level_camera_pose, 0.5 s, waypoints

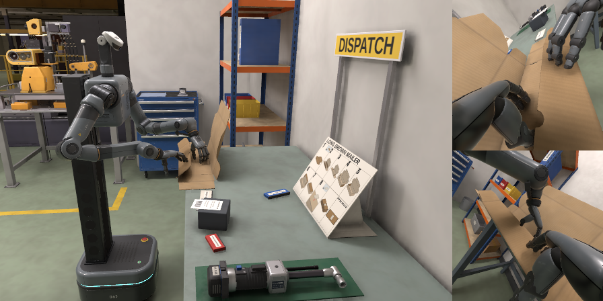R -276 644 1661, 31 91 27, 65 -41 64, 96, tips 17 -13 122, 29 104 124, 6 107 124, -18 110 120. L -161 653 1804, 0 100 1, -66 0 75, 55, tips 15 -12 123, 27 -87 124, 6 -80 124, -16 -84 121. Base. Camera 1522, 0 31 95, 100 -1 0
R431661665531591527565459564096t500500500i500500500m500500500r500500500 L460663701500600501434500575055t500500500i500500500m500500500r500500500 B500500500

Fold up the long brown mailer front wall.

R431663665532590530565456562096t500500501i500502499m500500501r500496502 L459668701499600501434498575055t502500501i500503501m500497501
